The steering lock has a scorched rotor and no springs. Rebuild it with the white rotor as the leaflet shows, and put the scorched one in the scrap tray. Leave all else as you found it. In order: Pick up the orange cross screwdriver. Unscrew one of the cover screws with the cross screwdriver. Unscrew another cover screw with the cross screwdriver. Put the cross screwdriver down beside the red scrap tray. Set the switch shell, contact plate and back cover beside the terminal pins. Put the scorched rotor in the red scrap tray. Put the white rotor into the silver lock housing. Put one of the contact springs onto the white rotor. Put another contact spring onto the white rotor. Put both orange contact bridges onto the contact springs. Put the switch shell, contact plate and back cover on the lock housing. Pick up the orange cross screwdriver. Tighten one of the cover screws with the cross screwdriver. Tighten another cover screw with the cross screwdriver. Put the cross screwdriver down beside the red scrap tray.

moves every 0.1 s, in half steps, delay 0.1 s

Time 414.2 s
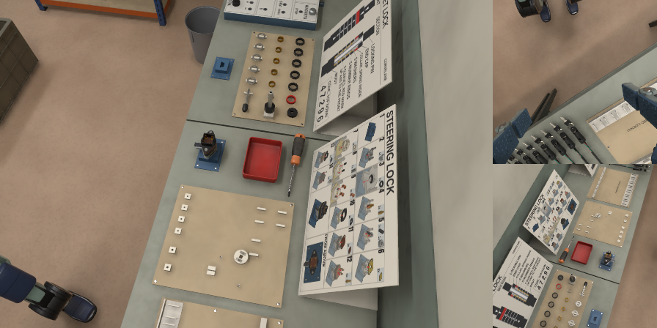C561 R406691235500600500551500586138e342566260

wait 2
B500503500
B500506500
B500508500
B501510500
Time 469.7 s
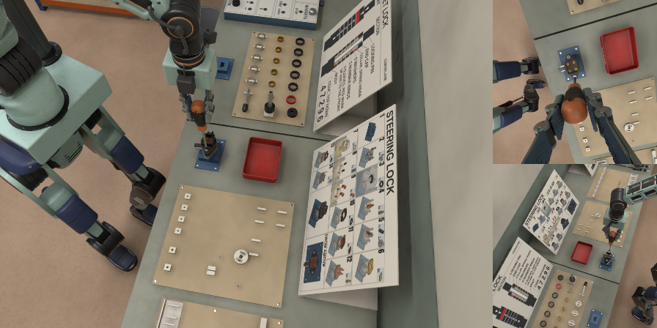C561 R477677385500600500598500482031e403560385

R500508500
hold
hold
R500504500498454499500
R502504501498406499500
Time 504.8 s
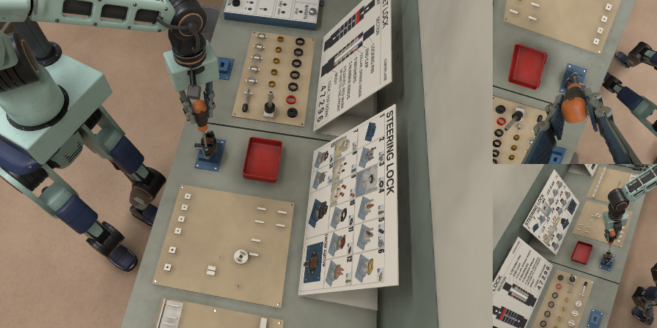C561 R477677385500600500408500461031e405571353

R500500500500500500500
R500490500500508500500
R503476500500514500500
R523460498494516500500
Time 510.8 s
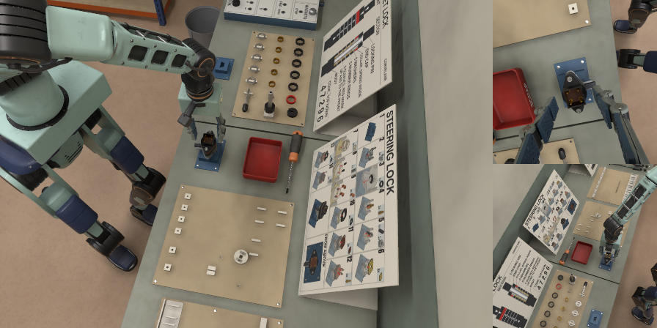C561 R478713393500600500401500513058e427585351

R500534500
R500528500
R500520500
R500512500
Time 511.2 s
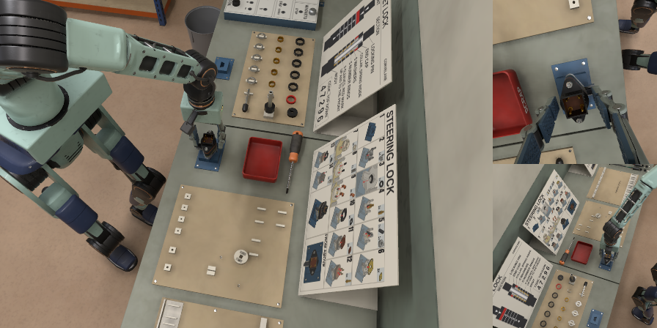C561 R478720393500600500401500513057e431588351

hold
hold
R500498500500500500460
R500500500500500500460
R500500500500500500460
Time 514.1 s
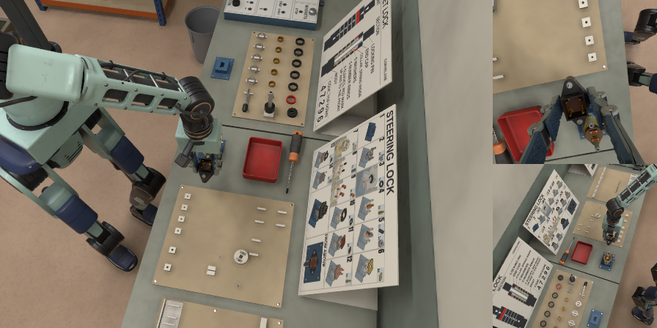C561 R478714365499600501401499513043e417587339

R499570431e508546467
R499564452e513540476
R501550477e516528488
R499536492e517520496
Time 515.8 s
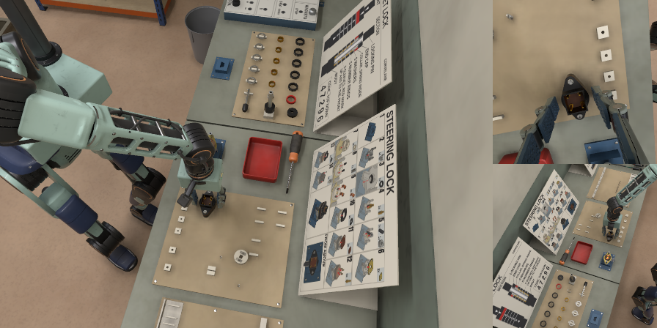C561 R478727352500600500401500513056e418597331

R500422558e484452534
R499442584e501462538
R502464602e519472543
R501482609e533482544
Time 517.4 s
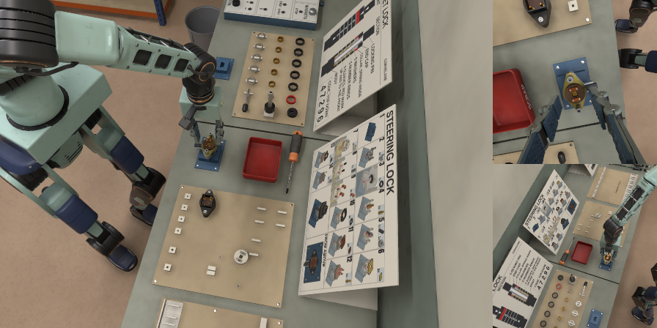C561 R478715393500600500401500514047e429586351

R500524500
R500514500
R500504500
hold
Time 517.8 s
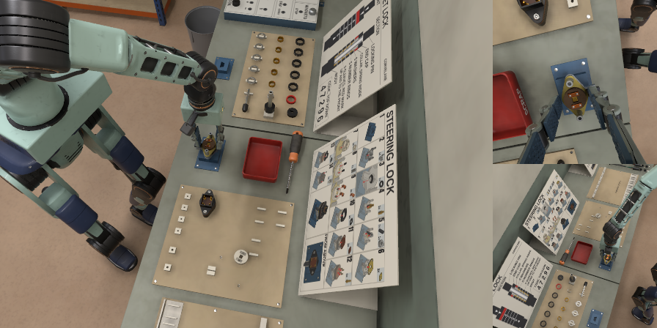C561 R478720393500600500401500514047e432589351

R500498500500500500460
R500500500500500500460
R500500500500500500460
R500500500500500500464
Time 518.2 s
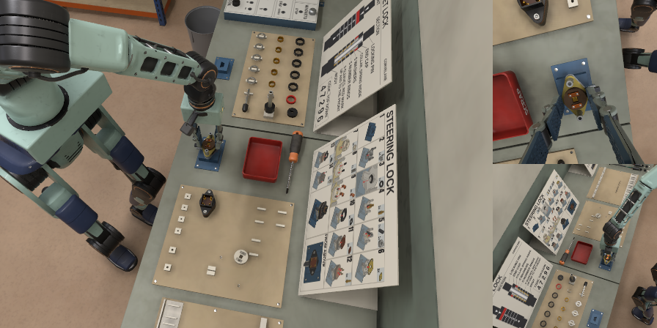C561 R478720393500600500401500514036e432589351

hold
hold
R500486500
R503472500
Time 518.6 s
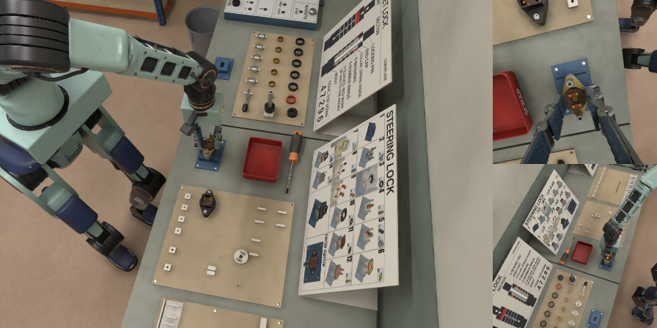C561 R478720393500600500401500514035e432589351

R520462496
R545460491
R573472486
R589490482e535542490
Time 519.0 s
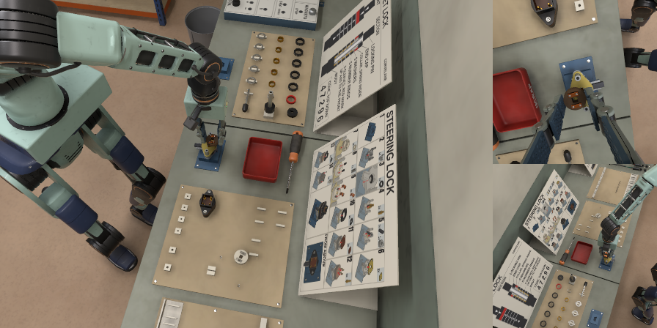C561 R483713392500600500401500514035e429587351

R598508482e546554495
R598522482e551560502
R591538484
R578548486498498496500
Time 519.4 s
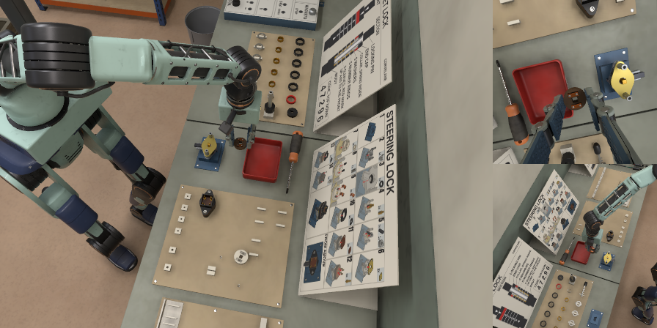C561 R503713388498600500401498515035e439599350

R555548489
R532540493
R514522496
hold
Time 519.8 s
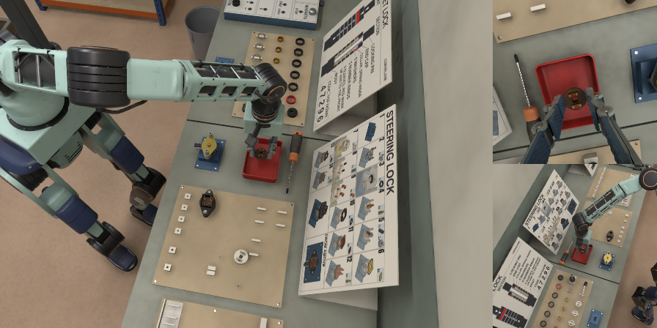C561 R516723386499600500401499514035e448610352

R500500500500500500500
hold
R500500500
R499502502
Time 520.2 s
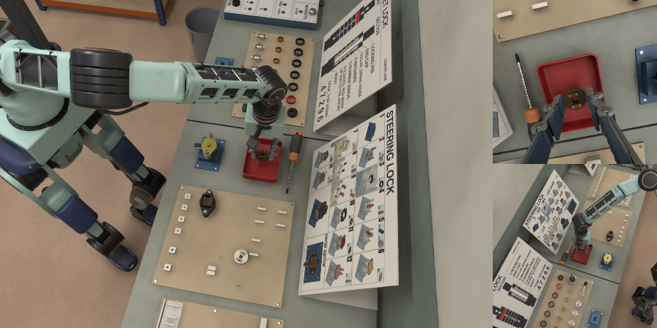C561 R516724385500600500401500514035e448611352

R502514501
R503526500
R503532500
R500528500
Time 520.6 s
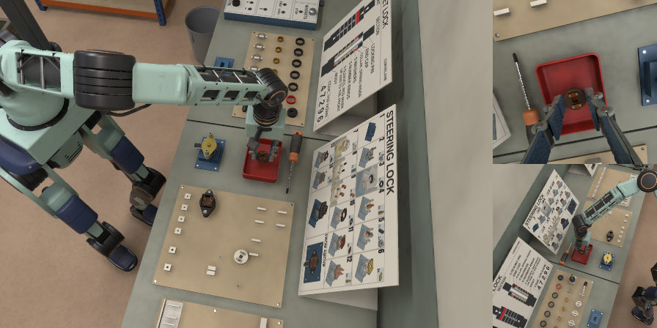C561 R517727386500600500401500514035e449612352

R500522500
R500516500
hold
hold
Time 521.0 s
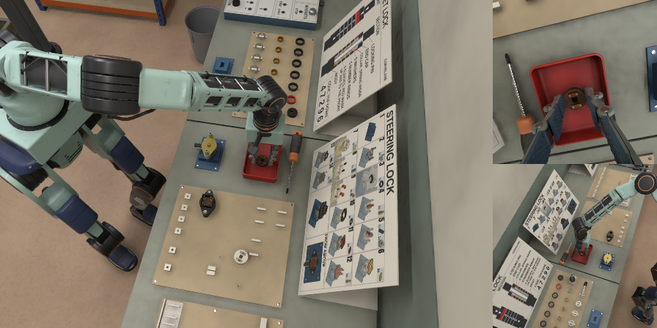C561 R517732386500600500401500514035e451615353

R500504500500500500515
R500504500500500500507
hold
hold
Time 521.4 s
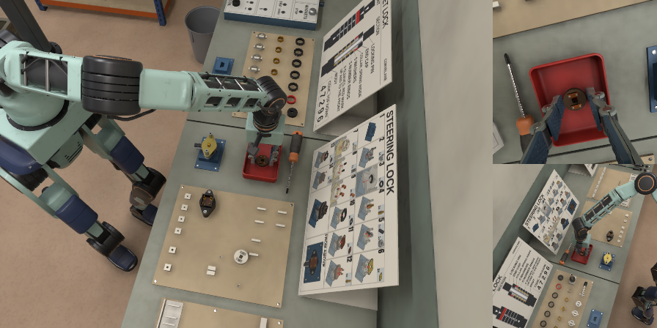C561 R517732386500600500401500514043e451615353

R502486501500500500508
R502464501e490484494
R497444482500504500500
R488438450500512500500
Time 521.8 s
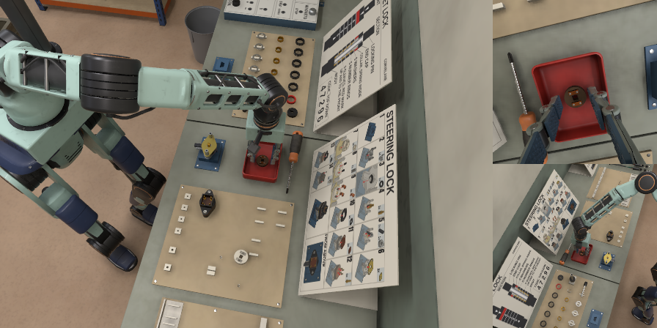C561 R517729386500600500401500514050e450614352

R482446420500516500500
R478460404500518500500
R476476397502520501500
R476486394502520501500e457494455
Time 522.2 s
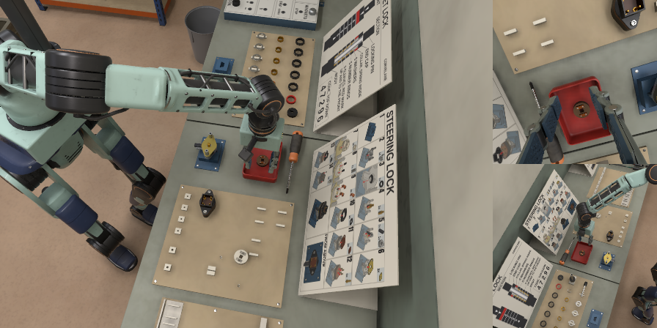C561 R513717370501600500403501525050e441605345

R475492391499520502500e459500456
R476498394499520502500
R477504395500520500500
R477510392500520500500
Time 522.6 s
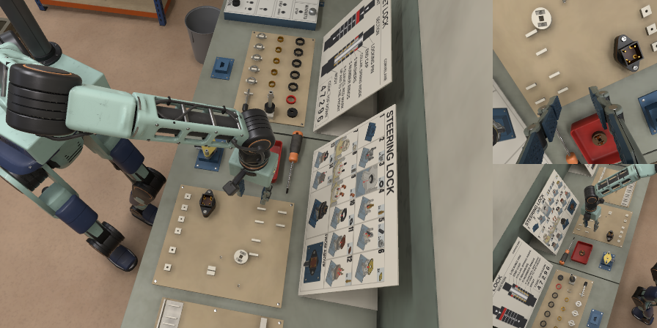C561 R508715347500600500408500539050e431604336

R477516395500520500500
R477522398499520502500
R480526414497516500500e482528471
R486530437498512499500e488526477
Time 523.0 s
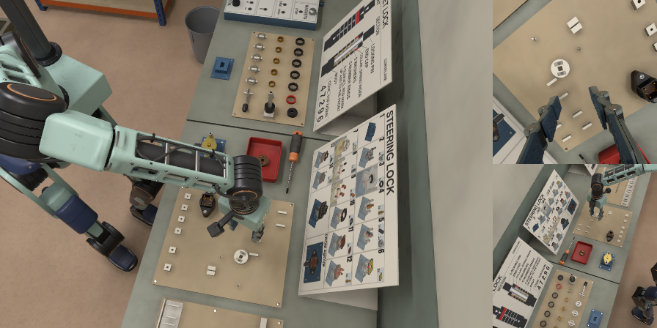C561 R503718324500600501415499553050e426608329

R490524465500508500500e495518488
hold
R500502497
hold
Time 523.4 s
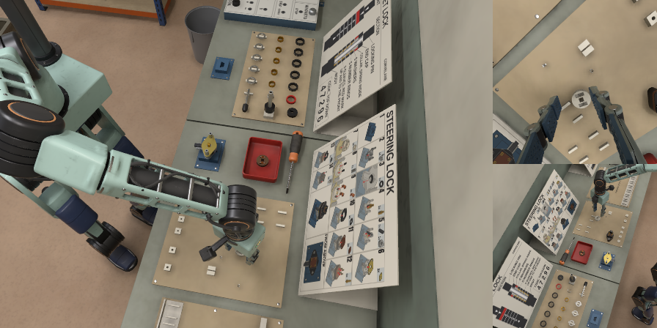C561 R501723315500600501418499558050e424612325

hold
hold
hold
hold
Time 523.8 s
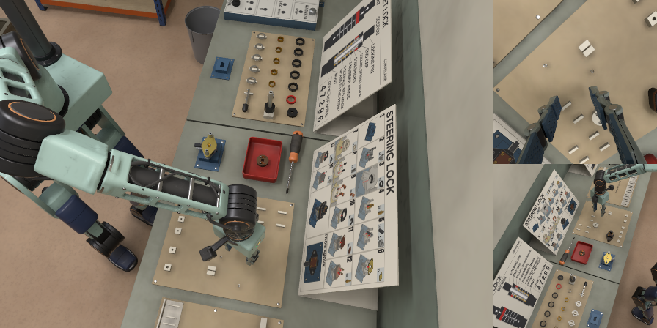C561 R501723315500600500418500558050e424612325

hold
R502494523500498500500
R505490549500494500500
R508492576498490499500
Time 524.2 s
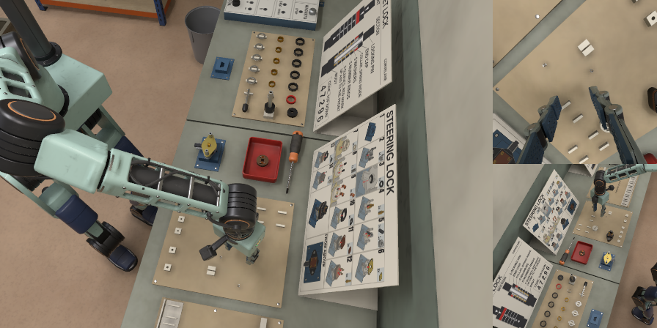C561 R501722316500600500418500558050e424611326

R508498589500490500500
R506506579500490500500
R505510552500492500500
R502508525
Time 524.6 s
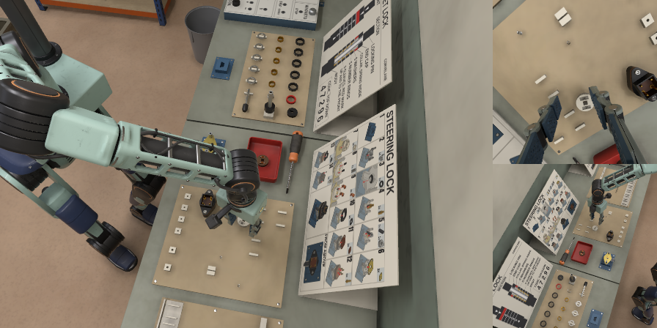C561 R502722333500600499414501551050e428606331

hold
R499500502
hold
R500500500500504500496
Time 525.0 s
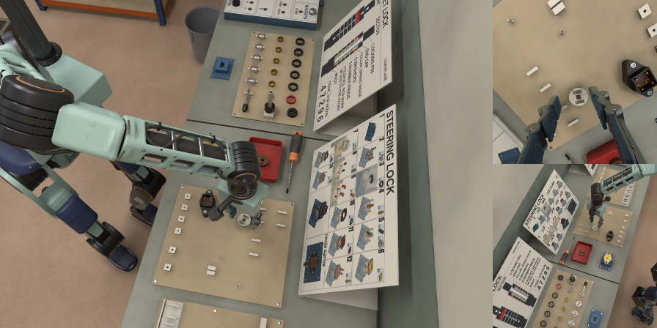C561 R503723337500600500413500550050e429606332

R502506504500518500500e501504498
R502514510500532500500
R502526513502538501500
R501532511500534500500
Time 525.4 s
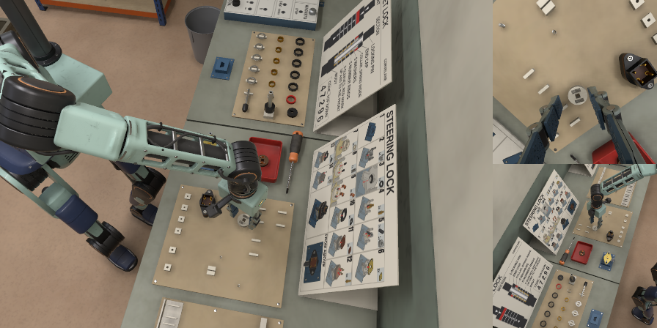C561 R503724338500600500421500561046e430607333

R501532508500520500500
R500524503
R500514500
R500506500500500500460
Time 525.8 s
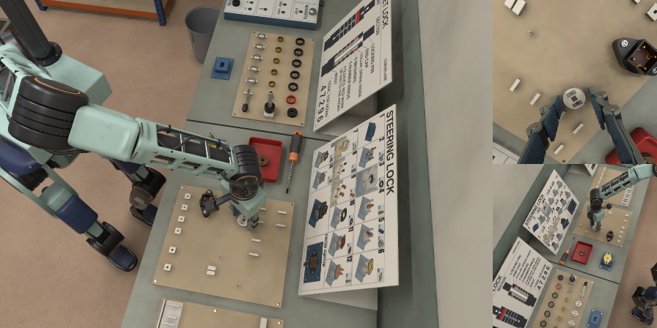C561 R503731340500600500432500573046e433609334

R500500500500500500460
R500498500500500500460
R500500500500500500465
R500500500
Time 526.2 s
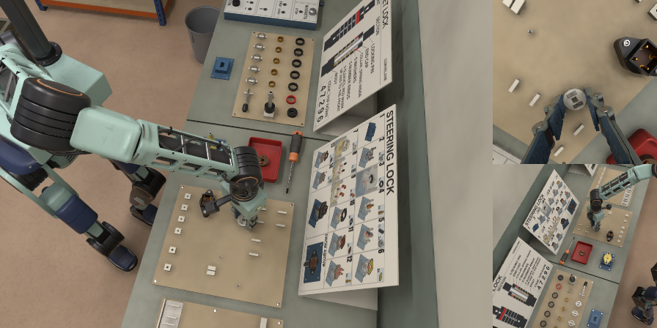C561 R503731339500600500432500573034e433610334

hold
hold
hold
R499482502
R498464506500498500500
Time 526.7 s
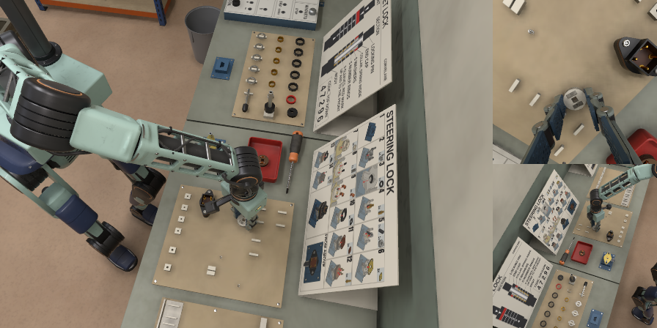C561 R503731339499600500432500573034e433610334

R489446522500492500500
R482434540500486500500
R473436561500482500500
R464446575502482501500e474448520
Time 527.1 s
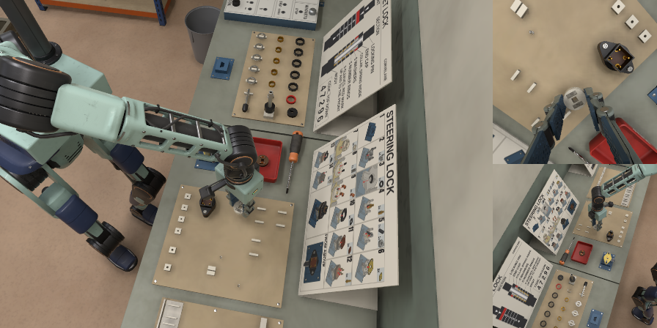C561 R500719346500600499427501568034e429601336

R460460582502482501500e479456521
R459470587502482501500e485460527
R460480592502482501500e492466530
R458486591502484501500e497470531
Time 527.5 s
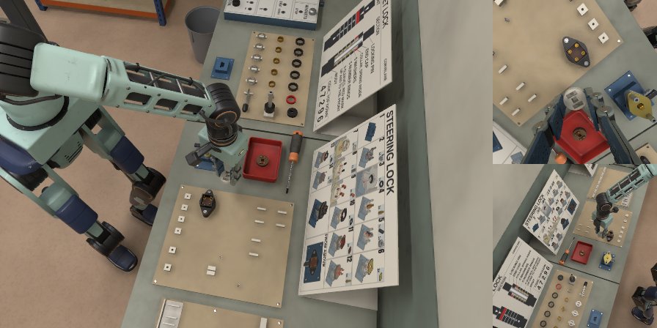C561 R491710364501600500418501557034e424590342

R458494591502484501500e501476533
R458504591502482501500e509482532
R461516585502482501500e518492529
R467526572500484500500e523500525
